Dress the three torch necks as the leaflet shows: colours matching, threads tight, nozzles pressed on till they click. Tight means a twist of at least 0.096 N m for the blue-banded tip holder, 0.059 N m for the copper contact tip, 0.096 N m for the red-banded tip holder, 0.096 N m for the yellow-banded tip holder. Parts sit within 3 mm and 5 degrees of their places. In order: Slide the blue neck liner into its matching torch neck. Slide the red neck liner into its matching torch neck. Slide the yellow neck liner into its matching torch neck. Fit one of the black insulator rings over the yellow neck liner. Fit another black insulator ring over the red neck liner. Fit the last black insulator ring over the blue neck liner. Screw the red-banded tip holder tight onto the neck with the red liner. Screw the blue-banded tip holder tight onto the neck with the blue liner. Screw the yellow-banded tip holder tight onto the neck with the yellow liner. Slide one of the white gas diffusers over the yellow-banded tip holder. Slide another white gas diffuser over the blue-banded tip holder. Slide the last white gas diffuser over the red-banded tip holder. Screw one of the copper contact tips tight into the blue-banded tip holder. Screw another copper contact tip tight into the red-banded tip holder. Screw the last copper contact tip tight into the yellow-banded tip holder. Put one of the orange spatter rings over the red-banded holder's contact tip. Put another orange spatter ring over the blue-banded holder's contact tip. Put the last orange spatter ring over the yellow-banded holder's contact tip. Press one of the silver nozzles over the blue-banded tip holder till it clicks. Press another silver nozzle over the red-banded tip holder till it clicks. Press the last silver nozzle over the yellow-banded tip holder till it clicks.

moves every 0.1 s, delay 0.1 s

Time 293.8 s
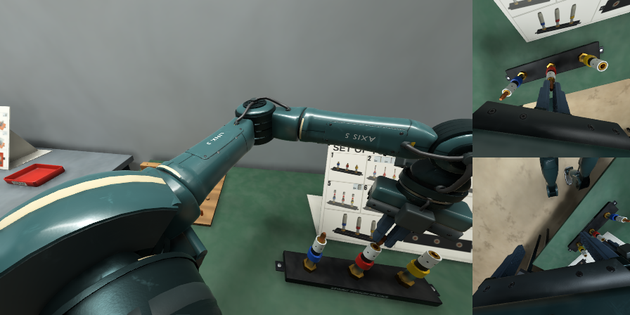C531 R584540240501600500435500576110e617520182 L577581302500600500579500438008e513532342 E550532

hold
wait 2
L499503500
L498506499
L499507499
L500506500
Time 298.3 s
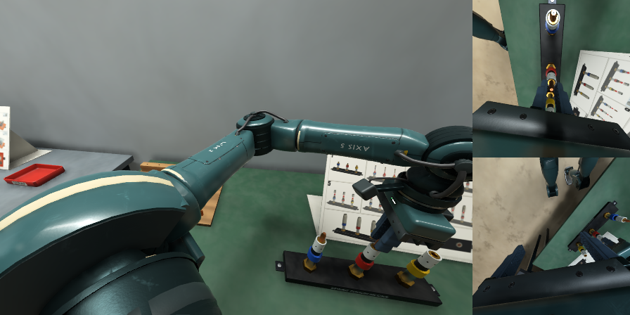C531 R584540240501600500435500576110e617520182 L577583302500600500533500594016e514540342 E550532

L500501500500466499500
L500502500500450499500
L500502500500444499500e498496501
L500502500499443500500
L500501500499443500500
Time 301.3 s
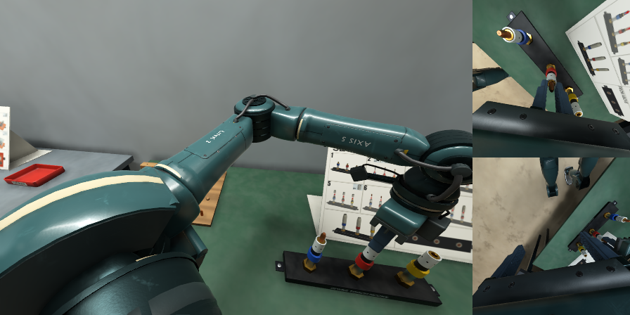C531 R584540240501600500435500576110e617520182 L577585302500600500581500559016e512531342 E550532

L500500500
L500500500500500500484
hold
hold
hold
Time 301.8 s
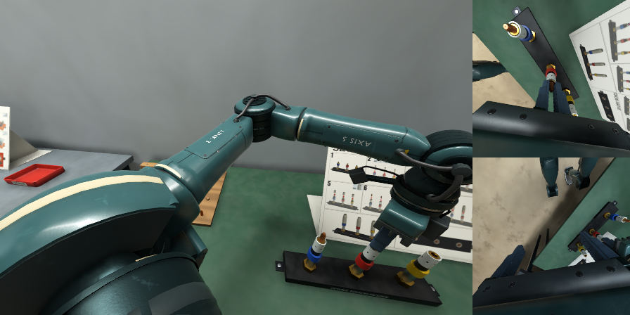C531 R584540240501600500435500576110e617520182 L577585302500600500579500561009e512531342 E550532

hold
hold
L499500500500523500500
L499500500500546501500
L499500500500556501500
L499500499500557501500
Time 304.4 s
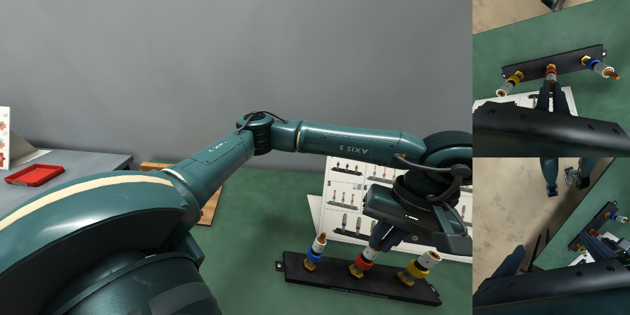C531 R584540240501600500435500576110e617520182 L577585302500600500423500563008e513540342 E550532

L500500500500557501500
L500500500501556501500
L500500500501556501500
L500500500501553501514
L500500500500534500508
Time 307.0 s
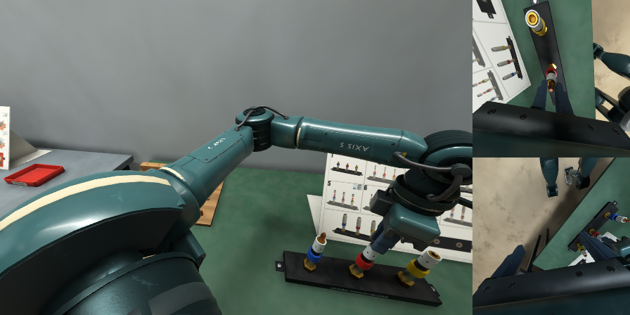C531 R584540240501600500435500576110e617520182 L577585303500600500460500408016e513537342 E550532

L500500500500444499500
L500500500500444499500e499495500
L500500500500443499500
L500500500500443499500
L500500500500443499500
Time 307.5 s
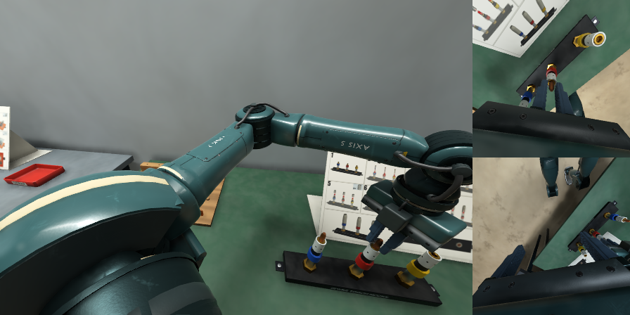C531 R584540240501600500435500576110e617520182 L577585302500600500548500412016e513535342 E550532

L500500500499444499500
L500500500499443500500e498492500
L500500500500444500500
L500500500500444500500
L500500500500443499500
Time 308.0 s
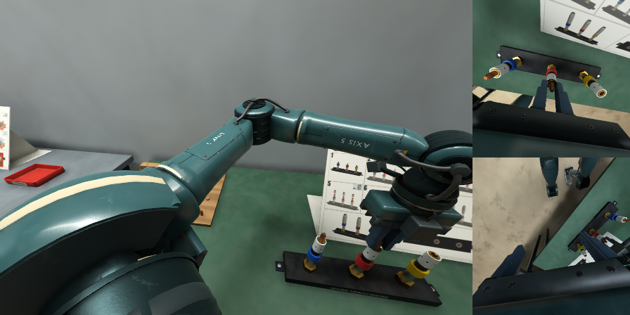C531 R584540240501600500435500576110e617520182 L577585303500600500600500495016e512532342 E550532

L500500501500447499500
L500500500500466500500
hold
L500500500500498500500
L500500500500500500484
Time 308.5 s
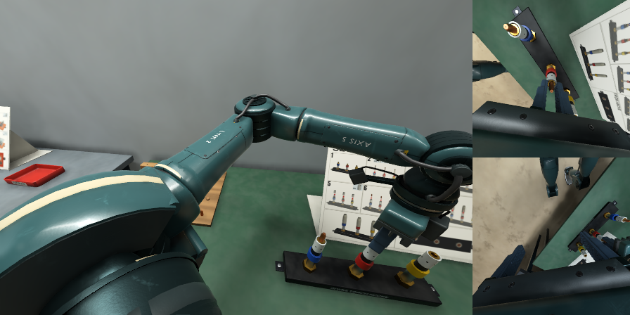C531 R584540240501600500435500576110e617520182 L577585302500600500579500561016e512531342 E550532

hold
hold
hold
hold
hold
L499500500500523500500
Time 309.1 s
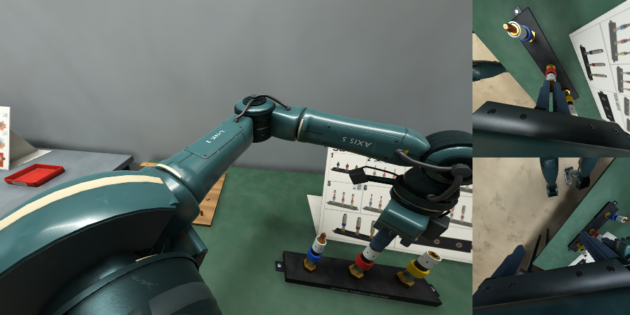C531 R584540240501600500435500576110e617520182 L577585303500600500579500561008e512531342 E550532

L499500500500545500500
L499500499500555501500
L499500499500557501500
L499500499500558501500
L499500499500557501500
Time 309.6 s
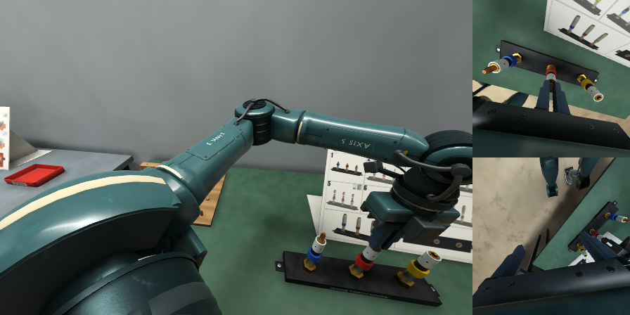C531 R584540240501600500435500576110e617520182 L577585303500600500597500475008e512533342 E550532

L499500499500557501500
L499500499500557501500
L498500499500557501500
L498500499500557501500
L498500500500557501500
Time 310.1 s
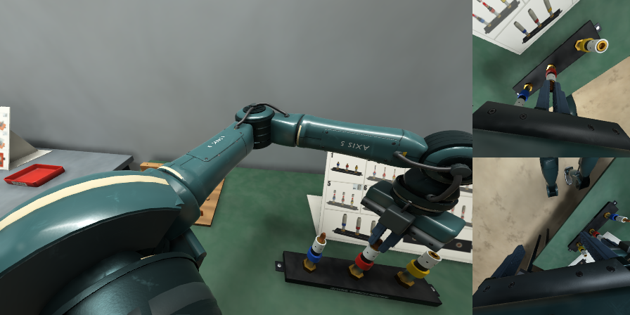C531 R584540240501600500435500576110e617520182 L577585302500600500539500408008e513535342 E550532

L498500500501557501500
L498500500501557501500
L498500500501557501500
L498500500501557501500
L498500500501557501500
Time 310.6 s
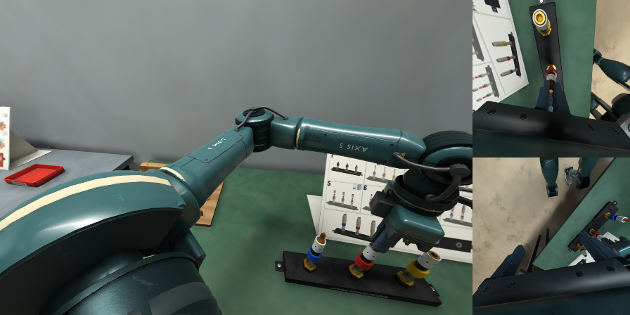C531 R584540240501600500435500576110e617520182 L577585302501600500442500419009e513538343 E550532

L499500500501557501500
L499500501501557501500
L499500501501557501500
L499500501501557501500
L499500501501556501500
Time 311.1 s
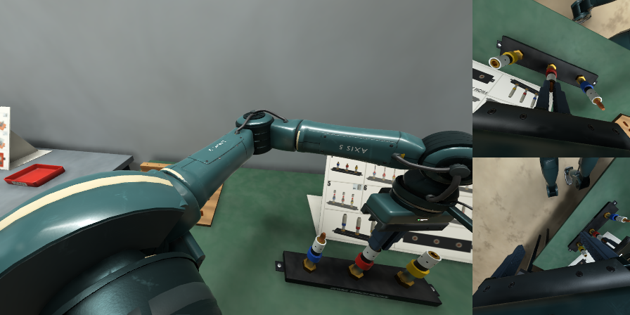C531 R584540240501600500435500576110e617520182 L577585302500600499400500507009e513539343 E550532

L499500501501556501500
L499500501501557501500
L500500500501556501500
L500500500501557500500
L500500500500557500500
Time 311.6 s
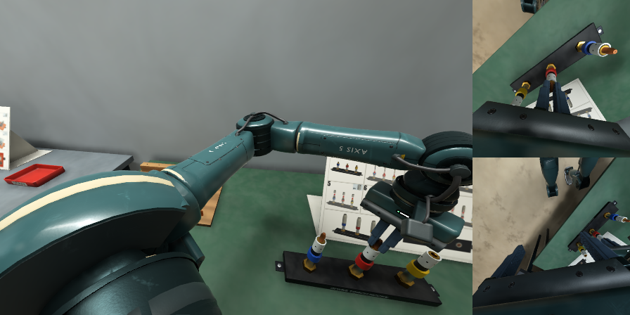C531 R584540240501600500435500576110e617520182 L577585302500600500454500589009e513540342 E550532

L500500500500556501500
L500500500501552501514
L500500500501534500508
L500500500500513500500
hold
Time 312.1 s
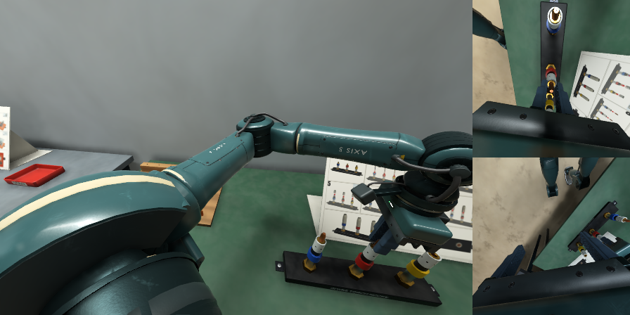C531 R584540240501600500435500576110e617520182 L577585303500600500532500595017e514541342 E550532

L500500500500500500500
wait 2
L500500500500477500500e501495499
L500500500500455500500
L500499500500445499500
L500499500500444499500
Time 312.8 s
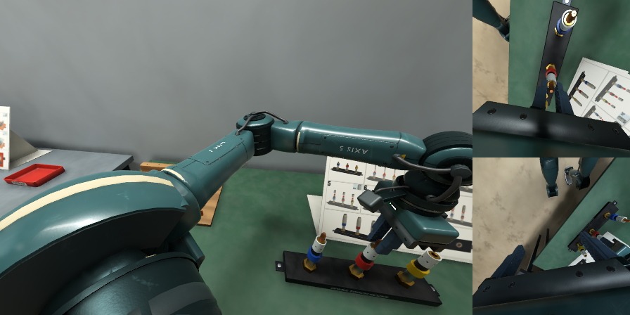C531 R584540240501600500435500576110e617520182 L577585302500600500503500600017e514540342 E550532

L500500500500444499500
L500500500500444499500
L500500500499444499500
L500500500499443499500
L500500500499444500500
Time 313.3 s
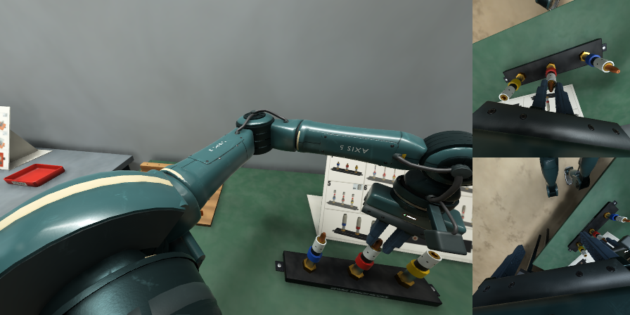C531 R584540240501600500435500576110e617520182 L577585302500600500417500555017e513539342 E550532

L500500500500445500500
L500500500500444500500
L500500500500444499500e499494500
L500500500500444499500
L500500500500444499500
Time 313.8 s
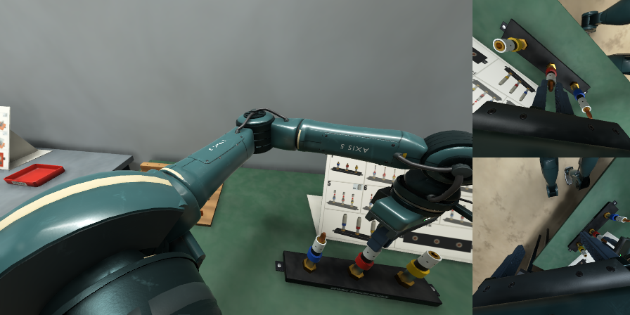C531 R584540240501600500435500576110e617520182 L577585302500600500409500458017e513538342 E550532

L500500500500444499500
L500500500500444499500
L499500500499444500500
L499500500499445500500
L500500500500444499500
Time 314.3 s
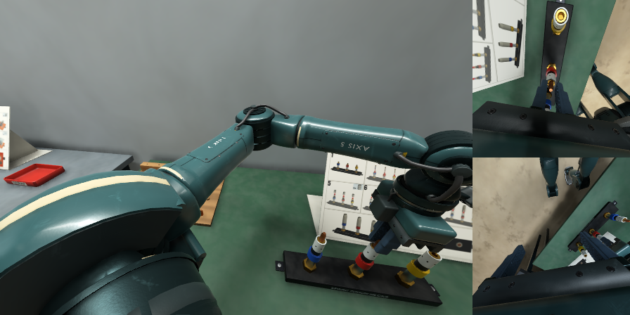C531 R584540240501600500435500576110e617520182 L577585302500600500487500401017e513536342 E550532

L501500500500444499500
L500500500500444500500
L500500501500444500500e500493499
L500500500500444500500
L500500500500444499500
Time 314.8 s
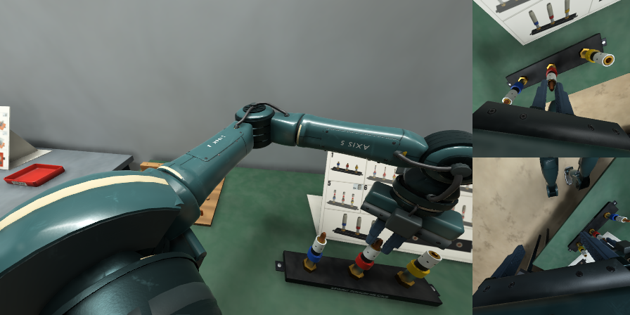C531 R584540240501600500435500576110e617520182 L577585302500600500583500444017e513534342 E550532

L500500500500444499500
L500500500500445500500
L500500500500444500500
L500500500500447500500
L500500500500466499500
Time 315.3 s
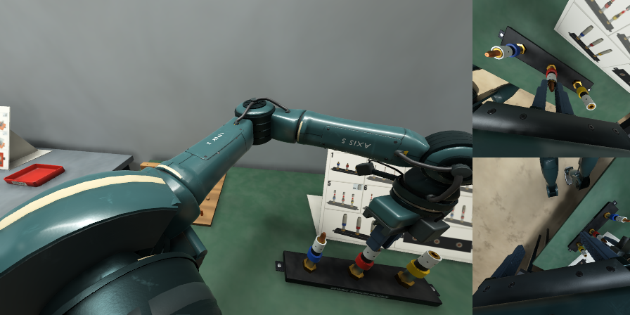C531 R584540240501600500435500576110e617520182 L577585302500600500591500540017e512532342 E550532

L500500500500487500500
hold
L500500500500500500483
hold
hold
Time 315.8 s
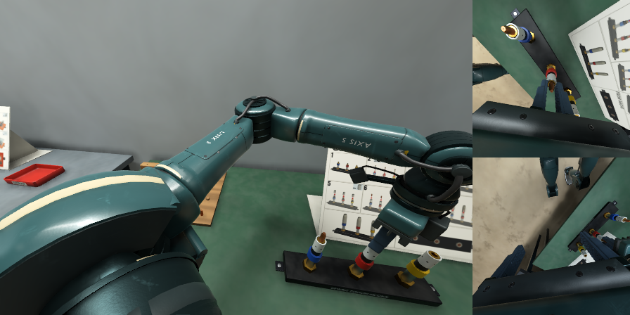C531 R584540240501600500435500576110e617520182 L577585303500600500581500558010e512531342 E550532

hold
hold
hold
L499500499500523500500
L499500499500545501500
L499500499500556501500
